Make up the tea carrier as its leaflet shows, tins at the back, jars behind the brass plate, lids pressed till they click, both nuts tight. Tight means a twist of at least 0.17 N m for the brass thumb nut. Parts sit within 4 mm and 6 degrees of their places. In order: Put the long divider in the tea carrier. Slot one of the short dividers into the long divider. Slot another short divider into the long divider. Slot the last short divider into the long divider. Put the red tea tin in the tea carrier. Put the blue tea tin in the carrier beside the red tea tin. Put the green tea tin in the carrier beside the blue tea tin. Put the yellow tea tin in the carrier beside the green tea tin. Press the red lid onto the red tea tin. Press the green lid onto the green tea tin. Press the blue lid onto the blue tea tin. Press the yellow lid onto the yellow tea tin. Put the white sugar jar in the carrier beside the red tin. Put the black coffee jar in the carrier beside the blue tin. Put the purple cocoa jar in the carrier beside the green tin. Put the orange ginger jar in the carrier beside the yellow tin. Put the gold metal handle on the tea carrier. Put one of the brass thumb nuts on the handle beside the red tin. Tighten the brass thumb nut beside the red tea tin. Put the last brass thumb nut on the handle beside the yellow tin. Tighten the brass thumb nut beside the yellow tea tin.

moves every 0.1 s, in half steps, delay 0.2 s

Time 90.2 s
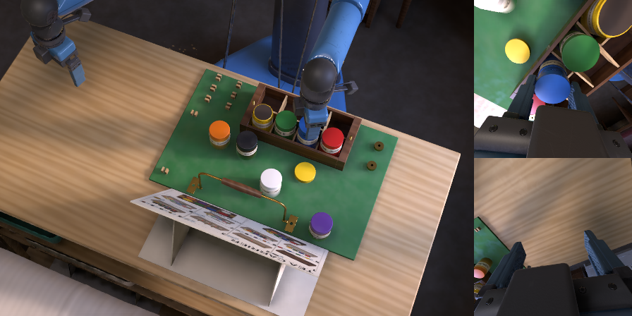C565 R396849471500600500424500564094e443808532 L542878449500600500488500599052e571826523

L500518500
L501516502
L500516500
hold
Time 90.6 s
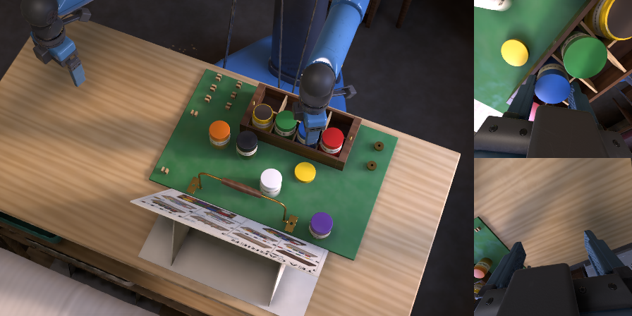C565 R396849471500600500424500564094e443808532 L543882449501600500487500599052e571826523

L500508500
L500500500
L500498500
hold
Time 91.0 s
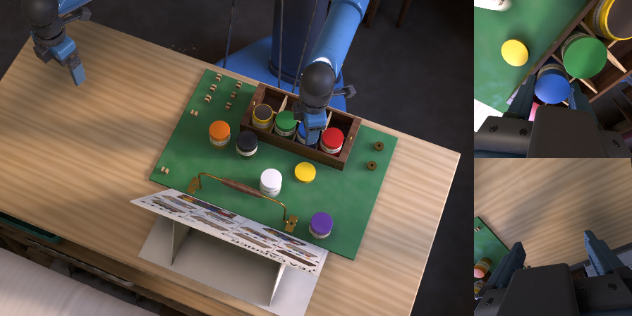C565 R396849471500600500424500564094e443808532 L542882449501600500487500599052e571826523

hold
hold
hold
hold
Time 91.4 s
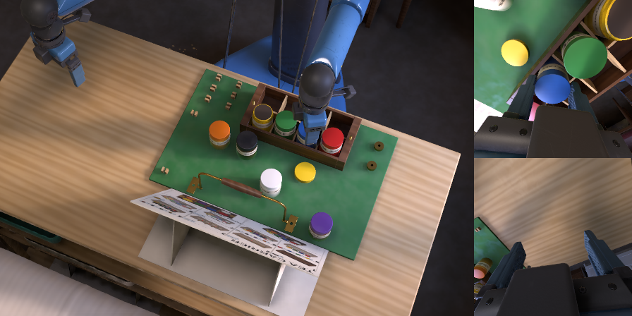C565 R396849471500600500424500564094e443808532 L542882449501600500487500599052e571826523

L502498501
hold
hold
hold
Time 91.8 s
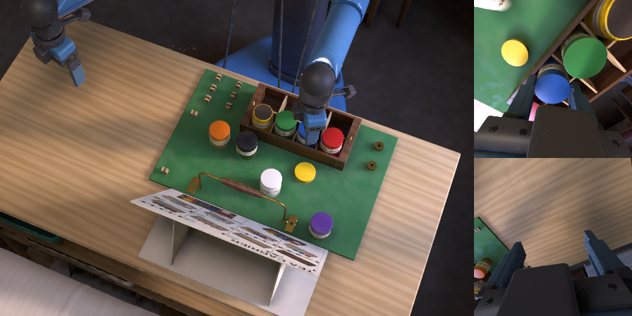C565 R396849471500600500424500564094e443808532 L543882449501600500487500599052e571826523

L500498500500500500514
L500500500500500500509
hold
hold
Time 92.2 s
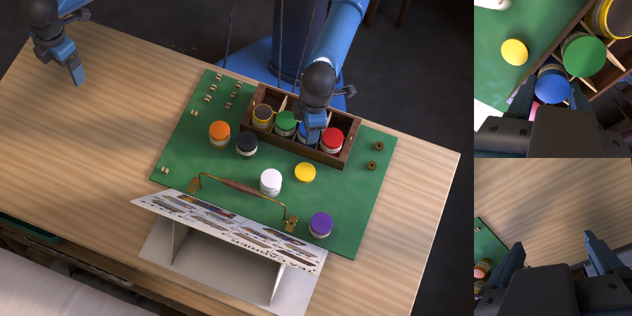C565 R396849471500600500424500564094e443808532 L543882449501600500487500599052e571826523

L500498500
hold
L500488500
L500472500
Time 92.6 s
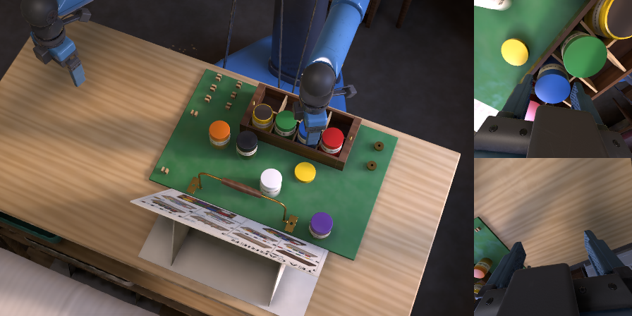C565 R396849471500600500424500564094e443808532 L543882449501600500487500599061e571826523

L500458492500492500504
L497452476500478500500
L496466457500462500500
L494490441500446500500
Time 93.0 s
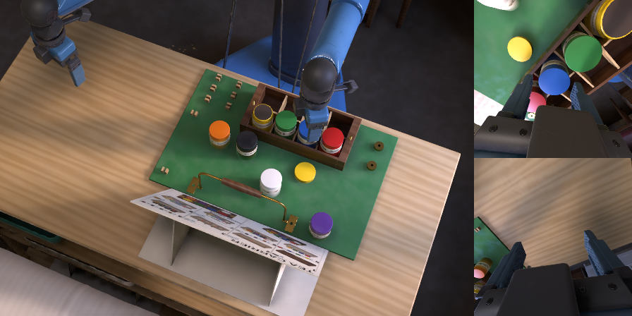C565 R396849471500600500424500564094e443808532 L543875447501600500482500598061e571826522

L494520435500440500500
L495546437500442500500
L496566449500454500500
L498578469498472501500
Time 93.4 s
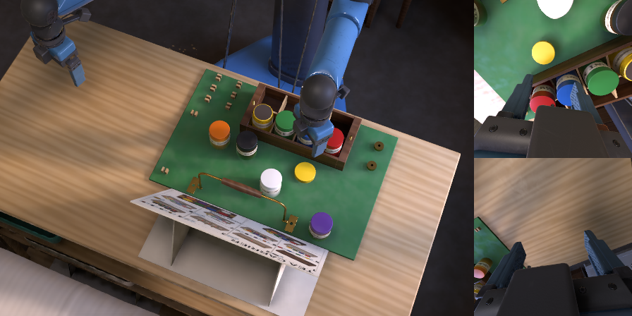C565 R396849471500600500424500564094e443808532 L542876435501600500444500583061e567825511

L501572487498486501500
L501552498
L500530500
L500512500
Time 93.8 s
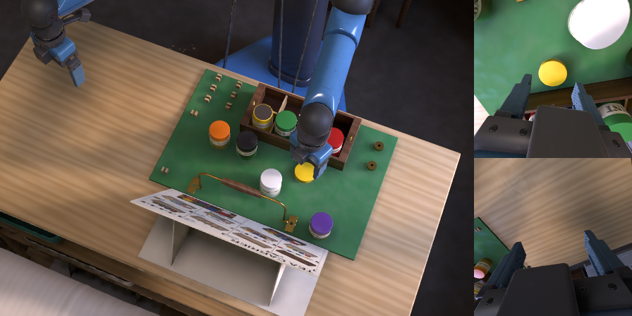C565 R396849471500600500424500564094e443808532 L541891428500600501429500571065e565823504

hold
hold
hold
L500516500
L498532501
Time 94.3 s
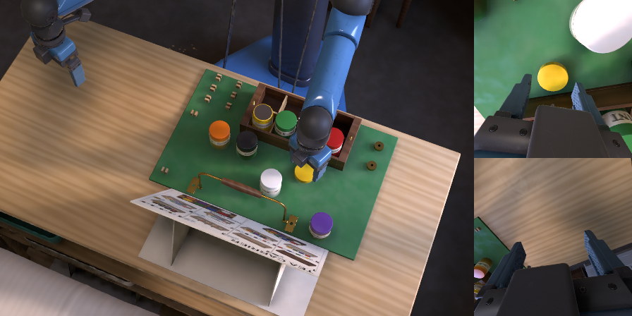C565 R396849471500600500424500564094e443808532 L541894428500600500429500571065e565823504

L498534501
L500530500
L500518500
hold
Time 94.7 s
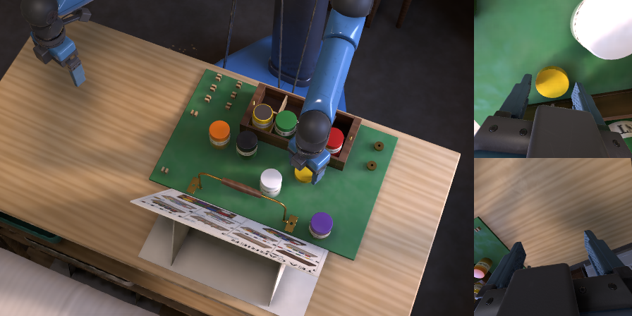C565 R396849471500600500424500564094e443808532 L541899428500600500429500571065e564823502

hold
L502498501500500500476
hold
L500500500
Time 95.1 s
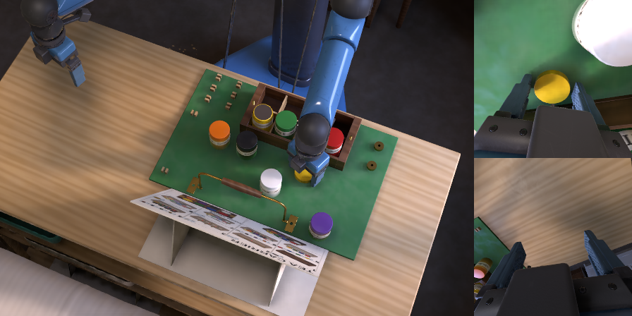C565 R396849471500600500424500564094e443808532 L541902428500600500429500571065e564823502

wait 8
L500502500
hold
hold
L500482500
L498460501
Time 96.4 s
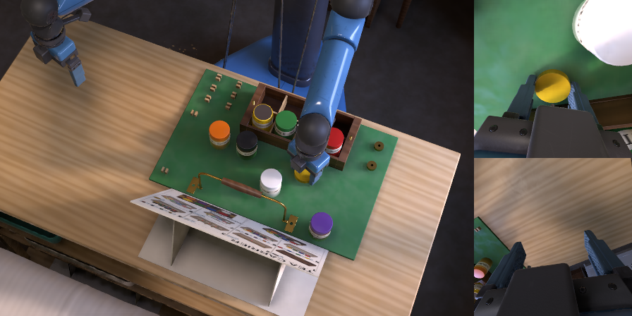C565 R396849471500600500424500564094e443808532 L541902428500600500429500571052e564823502

L497434503500502500500
L494414508500504500500
L484410523500512500500
L469416540500522500500
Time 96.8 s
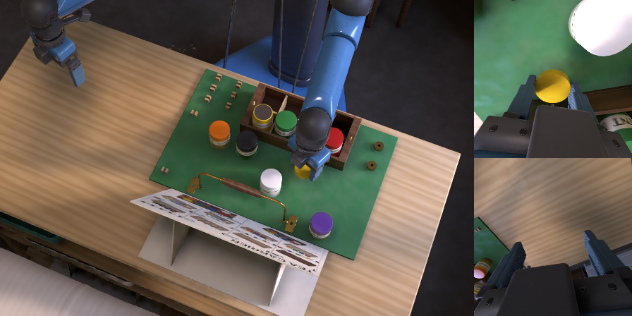C565 R396849471500600500424500564094e443808532 L541893428500600500430500571052e565823504

L455436554502532499500
L444458567502540499500
L438480575500544500500
L435494578502546501500
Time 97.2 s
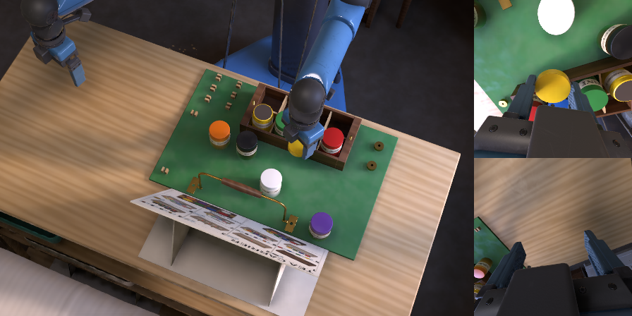C565 R396849471500600500424500564094e443808532 L534875436500600499442501581052e565824510

L438500575502544501500
L446500567500538500500
L459500549500528500500
L475500530502518501500
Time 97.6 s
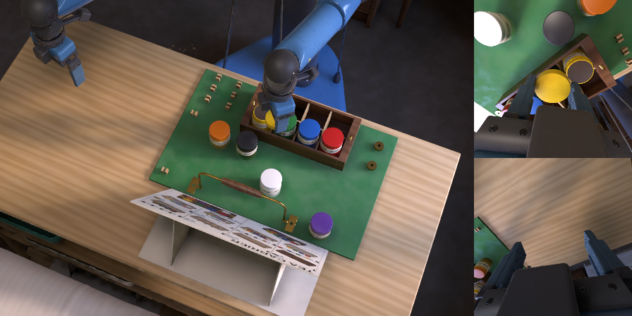C565 R396849471500600500424500564094e443808532 L520873453500600499472501596052e566825517

L488502516502510501500
hold
hold
hold
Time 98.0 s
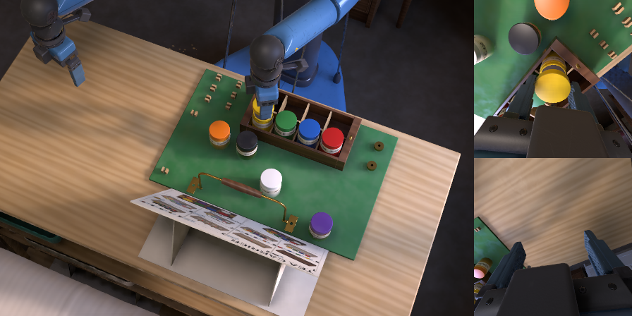C565 R396849471500600500424500564094e443808532 L514873460500600500487500599052e567826519

L500514500
L500530500
L502534499
L502528499
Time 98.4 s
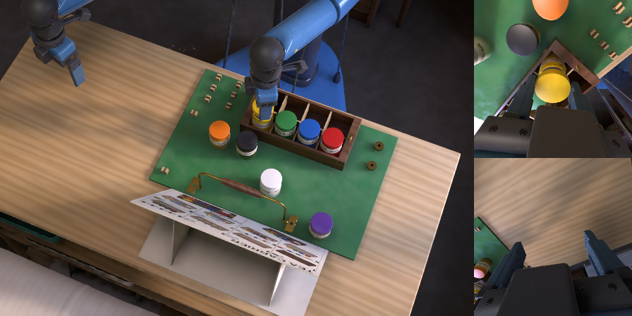C565 R396849471500600500424500564094e443808532 L514875460500600500487500599052e567826519

L501524502
L501522502
L500518500
L500516500
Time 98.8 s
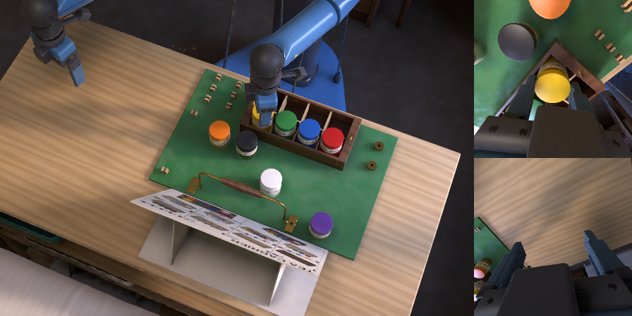C565 R396849471500600500424500564094e443808532 L514882460500600500487500599052e568826520

L500516500
L500516500500500500500
L500508500
L500500500
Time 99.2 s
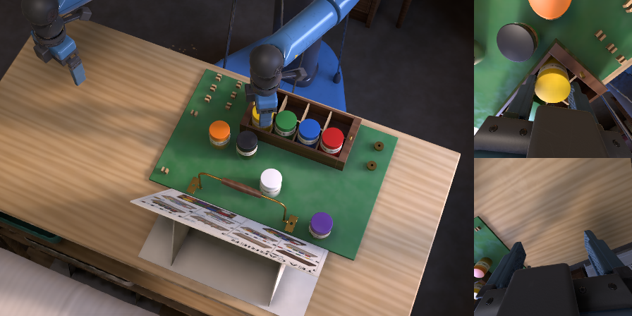C565 R396849471500600500424500564094e443808532 L514882460500600499487501599052e567825520

hold
hold
L501500502
hold
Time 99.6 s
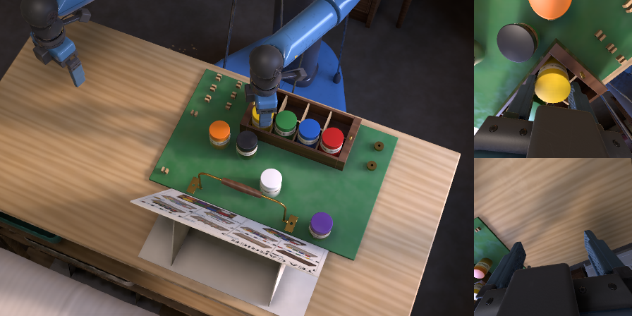C565 R396849471500600500424500564094e443808532 L514882460500600500487500599052e568826520

L500500500500500500514
L500500500500500500509
hold
hold
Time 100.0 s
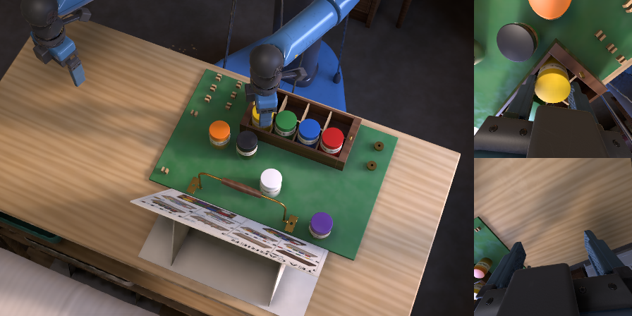C565 R396849471500600500424500564094e443808532 L514882460500600499487501599052e568826520

L500498500
hold
L500496500
L499482498
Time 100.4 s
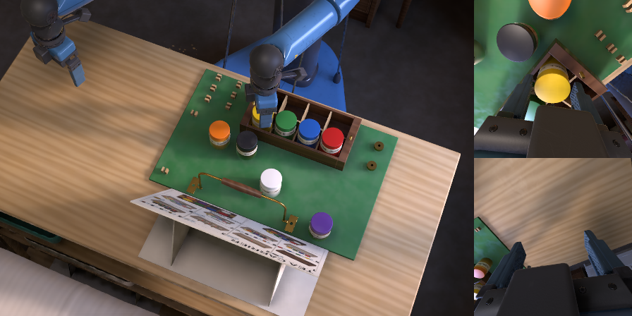C565 R396849471500600500424500564094e443808532 L514882460500600499487501599061e568826520

L500468494
L503474472
L506486448
L510494423
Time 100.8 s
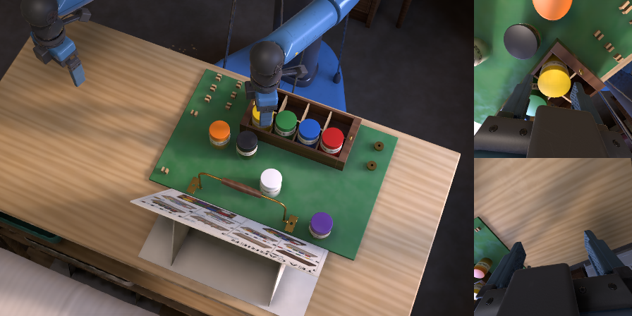C565 R396849471500600500424500564094e443808532 L514878459500600499487501599061e567826520

L511498406
L511500397
L511502397
L510504402
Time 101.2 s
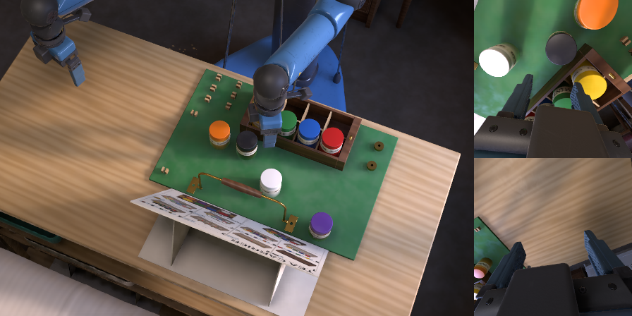C565 R396849471500600500424500564094e443808532 L516877441500600500487500599061e561824510

L509508412500500500500
L508512438
L505516465
L503510487
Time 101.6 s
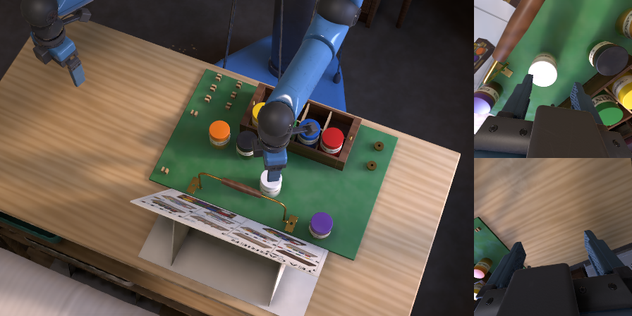C565 R396849471500600500424500564094e443808532 L519878420500600500487500599061e555819493

L499502498
hold
hold
L499520502
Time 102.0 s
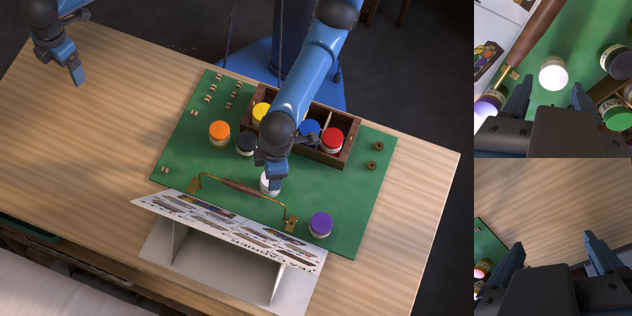C565 R396849471500600500424500564094e443808532 L519880417500600500487500599061e554817489

L499540502
L498544501
L500536500
L501520502
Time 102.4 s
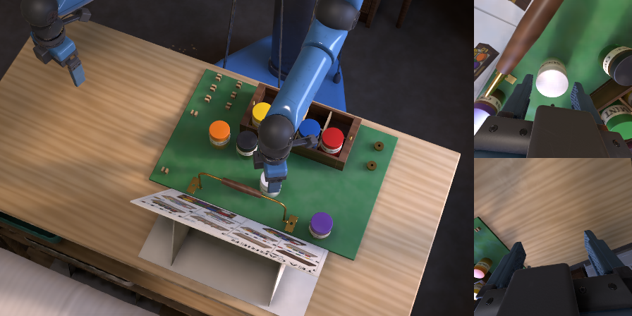C565 R396849471500600500424500564094e443808532 L519886418500600500487500599061e554817489

hold
hold
L500498500500500500479
hold
